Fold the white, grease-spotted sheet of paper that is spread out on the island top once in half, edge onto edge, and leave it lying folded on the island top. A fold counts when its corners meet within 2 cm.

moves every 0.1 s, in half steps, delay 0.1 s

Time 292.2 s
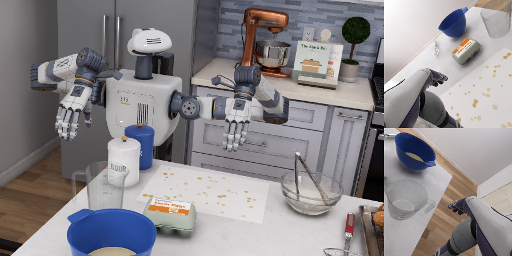C521 R423641599500600500473500404096t515488623i521606624m504606625r487607622l472604602e374623677 L542648616500600500527500596096t515512623i521394624m504394625r487393622l472396602e592645694

hold
Lm500502500
Li498500500m500519499r500511501l500502501
Li496500500m500544485r500542494l502524507
Li495500500m501555462r502563467l506554496
Lm502541456r503551448l507561468
Li498500500m502518469l505539455
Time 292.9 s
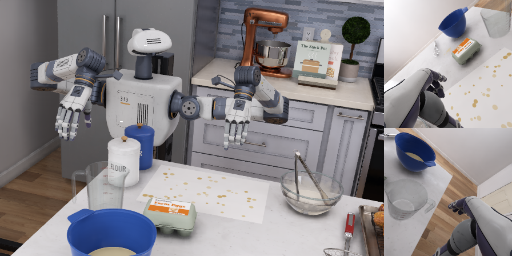C521 R423641599500600500473500404096t515488623i521606624m504606625r487607622l472604602e374623677 L542648616500600500527500596073t515512623i516395624m505452591r489457591l477450598e592645694

Lm501504487l501511465
Lm500501494l500499484
Lm500500495r500499495l500499494
R500498500 L500498500l501500497
R500492500e500492500 L500492500e500492500
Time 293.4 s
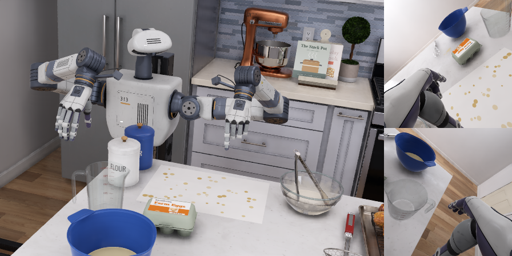C521 R423641599500600500473500404096t515488623i521606624m504606625r487607622l472604602e374623677 L542648616500600500527500596072t515512623i515395624m506456574r490460567l479461560e592644694

R500482500e500482500 L500484500r500500499e500484500
R500474500e500474500 L500476500e500476500
R500468500e500468500 L500468500e500468500
R500462500e500462500 L500460500e500460500
R500454500e502456499 L500452500e498452501
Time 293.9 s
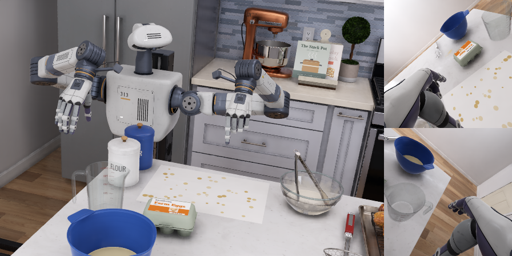C521 R423634599500600500473500404096t515488623i521606624m504606625r487607622l472604602e374616677 L543640616500600500527500596072t515512623i515394624m506456574r490460566l479461560e592637694

R500448500e503452501 L500448500e499444503
R500450500e503452501 L500450500e499448503
R500456500e500458500 L500456500e500458500
R500458500e500458500 L500458500e500458500
R500458500e500458500 L500458500e500458500
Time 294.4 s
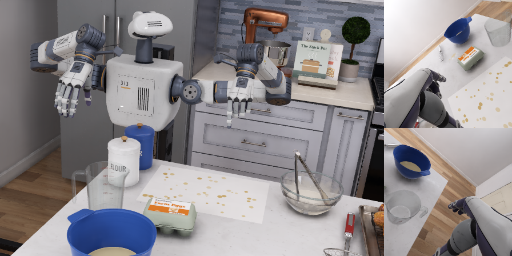C521 R423621599500600500473500404096t515488623i521606624m504606625r487607622l472604602e375603677 L543627616500600500527500596072t515512623i515394624m506456574r490460566l479461560e592623695

R500460500e498460501 L500460500e500460500
R500460500e500460500 L500460500e500460500
R500460500e500460500 L500460500e500460500
R500462500e498460501 L500462500e500462500
R500460500e500458500 L500458500e500460500
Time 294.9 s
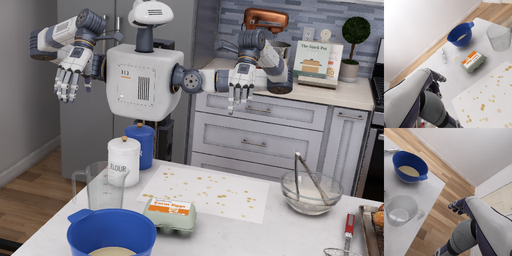C521 R423610599500600500473500404096t515488623i521606624m504606625r487607622l472604602e375592677 L543616616500600500527500596072t515512623i515394624m506456574r490460566l479461560e592612695

R500458500e500458500 L500458500e500458500
R500460500e500460500 L500460500e500460500
R500462500e500462500 L500462500e500464500
R500462500e500462500 L500462500e500462500
R500462500e500462500 L500462500e500462500
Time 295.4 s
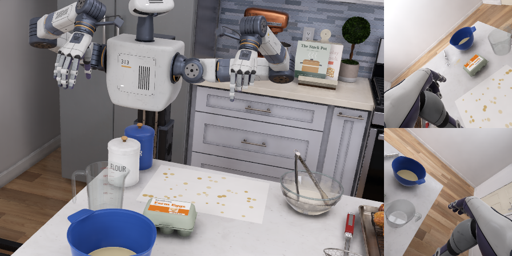C521 R423599599500600500473500404096t515488623i521606624m504606625r487607622l472604602e375581677 L543605616500600500527500596072t515512623i515394624m506456574r490460566l479461560e592601695

R500462500e500464500 L500462500e500462500
R500462500e500462500 L500462500e500462500
R500462500e498462501 L500462500e500462500
R500460500e498460501 L500460500e500460500
R500460500e500460500 L500460500e500460500
